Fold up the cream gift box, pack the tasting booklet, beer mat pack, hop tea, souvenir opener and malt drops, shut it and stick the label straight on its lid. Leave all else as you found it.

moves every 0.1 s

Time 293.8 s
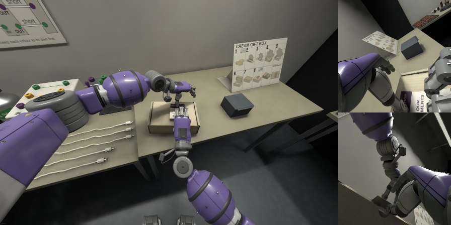C550 R511601333503537593501407537031t515520624i521566625m504566626r487566621e562606224 L522603359524596513416527453088t515505624i521402626m504402625r487401622e432555297 E500550

R501500502495501500500t500499500e498500499
R501499504487501501500t500501500e496500499 Lt500498500
R501497505483500501500t500502501e497500502
R500497505482500500500t499503501e501500510
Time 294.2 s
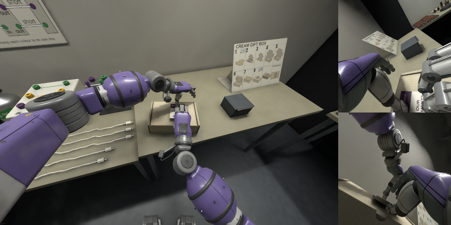C550 R512601334503554584502416554030t516521624i521566625m504566626r487567621e561606225 L522603359524596514416528454088t515505624i521402626m504402625r487401622e432555297 E500550

R500498505481500500500e501500515
R500499504481500500500t499503500
R500498502482499500500e499499520
R500498499482499500500t499502500e504497526
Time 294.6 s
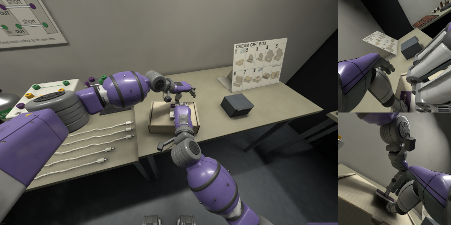C550 R512601334503575566502434575026t516526624i521566625m504566626r487567621e561606232 L522603359524596513416527453088t515505624i521402626m504402625r487401622e432555297 E500550

R499498495485500500500t499501500 Lt500499501
R499497489493500500500t498499500
R499495486 Lt499497501
R500496485 Lt496495501
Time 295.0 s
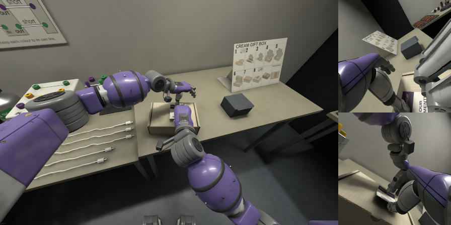C550 R511600329502581559501441581025t514526624i521566625m504566626r487567621e562605236 L522603359524596513416527453090t518507624i521402626m504402625r487401622e432555297 E500550

R500499491t501500500 Lt496495501
Rt501501500 Lt496495501
Lt495494501
Rt500501500
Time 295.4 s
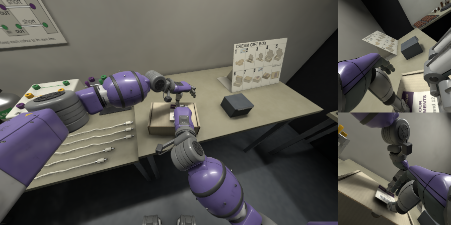C550 R511600328503581559501441581025t515527624i521566625m504566626r487567621e562606233 L522603358524596513416527453090t517506624i521402626m504402625r487401622e432555297 E500550

Lt494494501
hold
Lt494493501
R500501503 Lt494493500
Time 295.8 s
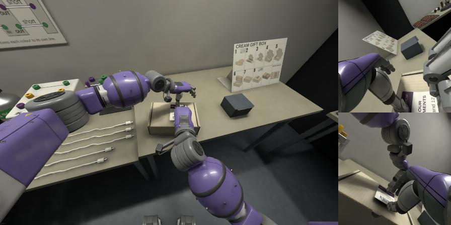C550 R511600328503581559501441581024t515527624i521566625m504566626r487567621e562606234 L522603358524596513416527453089t517506625i521402626m504402625r487401622e432555297 E500550

hold
Lt494493500
Lt493493501
Lt493492501
R502501501500498500500
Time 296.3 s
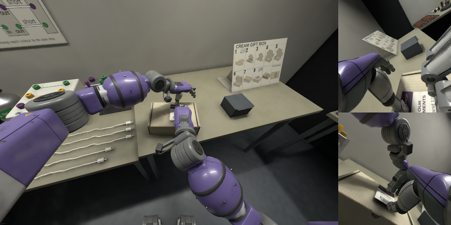C550 R511600328503581559502441581024t515527624i521566625m504566626r487567621e562606234 L522603358524596513416527453089t516506624i521402626m504402625r487401622e432555297 E500550

R508501501501493500500 Lt493492501
R514500501502488501500
R517500501503485501500 Lt492492501
R517500501503484501500 Lt492491500
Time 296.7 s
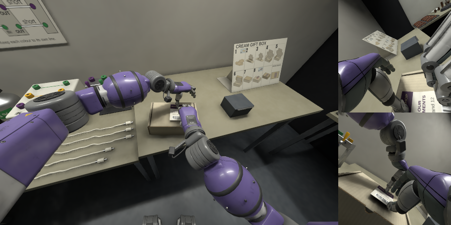C550 R516600328493579561489439578024t515527624i521566625m504566626r487567621e577602234 L522603358524596513416527453089t516506624i521402626m504402625r487401622e432555297 E500550

R516500502502485502500
R515500502502486502500e548472504 Lt492491500
R516500502503485501500e547467506
R516502502503485501500e545461507 Lt492491501
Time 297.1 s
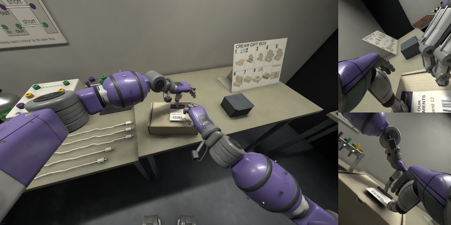C550 R522599328477576561473435571024t515527624i521566625m504566626r487567621e598589235 L522603358524596513416527453088t515505624i521402626m504402625r487401622e432555297 E500550

R515507502502487502500e535466505 Lt492491501
R513513502501489501500e523475501
R507516501500493500500e509490499
R503513501e501499498
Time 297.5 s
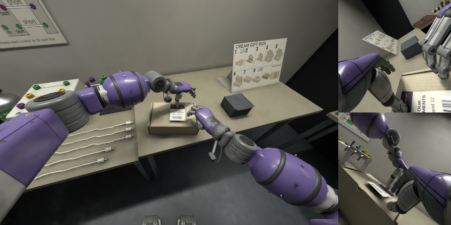C550 R527603328467574558463433564024t515527624i521566625m504566626r487567621e608579236 L522603358524596513416527453087t514504624i521402626m504402625r487401622e432555297 E500550

R500508501e499503499
R500504501e499502500 Lt494493501
Re499501500
Rt500496501 Lt495494501
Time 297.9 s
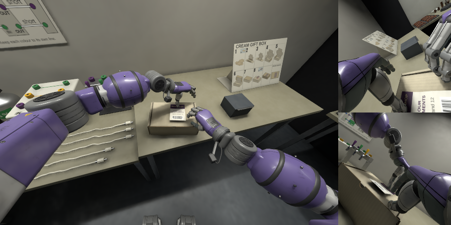C550 R527605328467574558463433564021t515530624i521566625m504566626r487567621e608579236 L522603358524596513416527453087t513503625i521402626m504402625r487401622e432555297 E500550

Rt500495501 L500509501t496494501
L507507500t496494500
Rt501494501 L513505497501500498500t496495500e505501501
R500503502t501494501 L511504490501496498500t498493501
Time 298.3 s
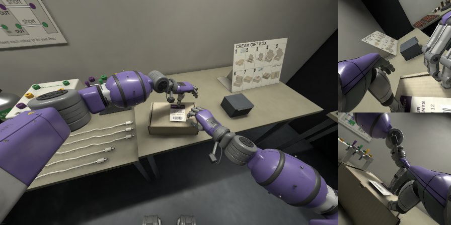C550 R527605328467574558463433564021t515530624i521566625m504566626r487567621e608579235 L526603357524596514417527452086t507503624i521402626m504402625r487401622e434554297 E500550

Rt501493502 L506505483501491498500t503494501
L500505478501488498500t506497501
Rt500492502 L498505476500487499500t509500501
L496504478500487499500t509504500
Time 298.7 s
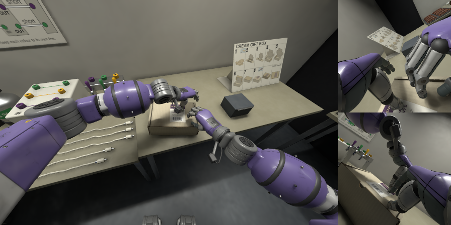C550 R527604328467574558463433564022t515530624i521566625m504566626r487567621e609579236 L526603348522596519426528438079t510496625i521402626m504402625r487401622e430559294 E500550

Rt500491501 L496505477500487499500t509507500
L494504478500487499500t507508499
Rt500490501 L492503480500488500500t506508499
L486503487500491500500t504508499
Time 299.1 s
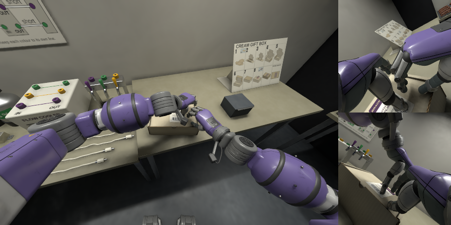C550 R527604328466574558463433564022t515529624i521566625m504566626r487567621e608579235 L523603339519596522439529427085t518502625i521402626m504402625r487401622e427568289 E500550

L480503494t502507499
Rt500489502 L477503500t500506499e479495493
L479503506500503500500t498505499
L489504515500509500500t496504499
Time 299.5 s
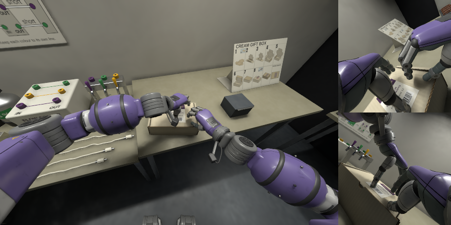C550 R527604328466574558463433564023t515529624i521566625m504566626r487567621e608579236 L516603340520596522438529428091t520508624i521402626m504402625r487401622e420566286 E500550

Rt500489502 L497504521500513501500t495502499
L500503525500514501500t494499500
Rt500488502 L501504527500515500500t493496501
Rt500488501 L501504527501515499500t493493501
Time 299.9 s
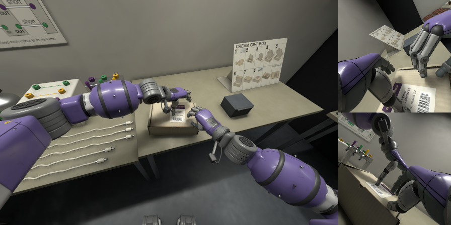C550 R526604328467574558463433564022t515529624i521566625m504566626r487567621e608579236 L517603350522596516423528442096t518512623i521402626m504402625r487401622e422557292 E500550

L501503528501514499500t494491502
Rt500487501 L500503528502512499500t494490502
L500502524502510499500t494490501e515497507
L497496515501506499500e507499503
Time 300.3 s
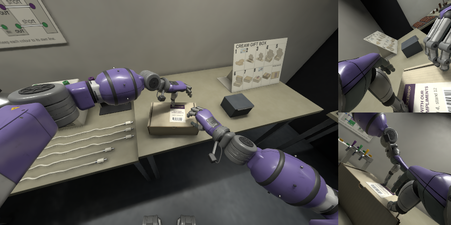C550 R526604328466574558463433564023t515529624i521566625m504566626r487567621e608579236 L517602360524596513415527455087t514504624i521402626m504402625r487401622e428550297 E500550

R500502501t500487502 L493487506501503498500t495493501e495495499
R500494501e504493506 L483473500t501500500
R501483499t499487502e512482511 L473464494501499499500t504503500
R508468495t499492501e522466513 L466466491500497500500t504504500
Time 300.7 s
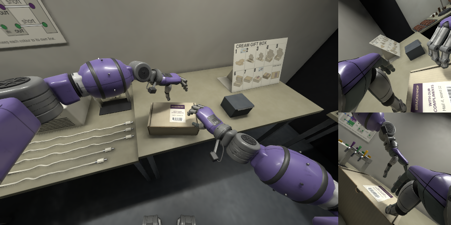C550 R527599327467574558463433565035t515516626i521566625m504566626r487567621e611575238 L508590359526595514415530456086t514502625i521402626m504402625r487401622e421544295 E500550

R515458492t500505500e528451510 L461470490500497500500
R522461489t500510499e528445501 L457478490499497500500
R528466488t500510499e525444489 L455482490499497500500
R531472486t500506499 L457487489499497500500
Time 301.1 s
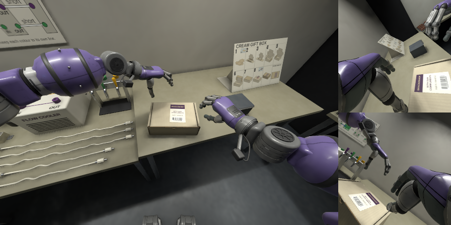C550 R538582322467574558463433565026t515525625i521566625m504566626r487567621e623552238 L489581354525596515418529451088t515504625i521402626m504402625r487401622e405538287 E500550

R530477485 L462488491500497500500
R516489491 L479495495
R504497498
hold
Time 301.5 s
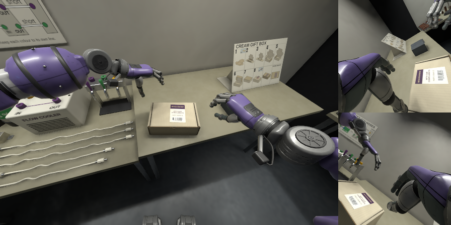C550 R544578319467575558463433565024t515527625i521566625m504566626r487567621e627536233 L482579352525596516419530450088t515504625i521402626m504402625r487401622e398537281 E500550

R501501501
hold
hold
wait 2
R500500499
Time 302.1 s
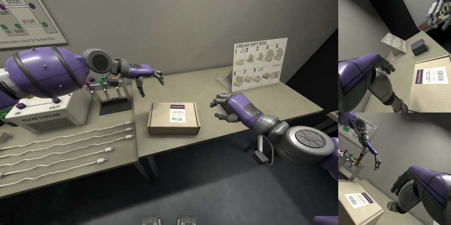C550 R544578319467575558463433565024t515527625i521566625m504566626r487567621e627536233 L482579352525596515419529450088t515504625i521402626m504402625r487401622e398537281 E500550

hold
hold
hold
hold
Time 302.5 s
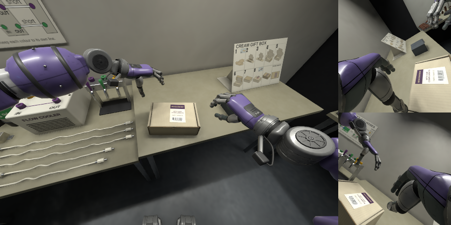C550 R544578319467575558463433565024t515527625i521566625m504566626r487567621e627536233 L482579352525596515419529450088t515504625i521402626m504402625r487401622e398537281 E500550

hold
hold
hold
hold
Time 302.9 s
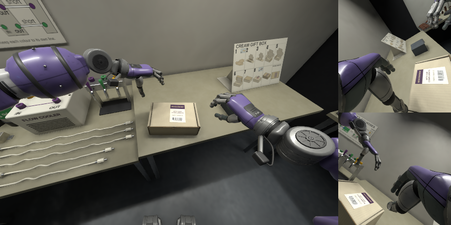C550 R544578319467575558463433565024t515527625i521566625m504566626r487567621e627536233 L482579352525596515419529450088t515504625i521402626m504402625r487401622e398537281 E500550

done
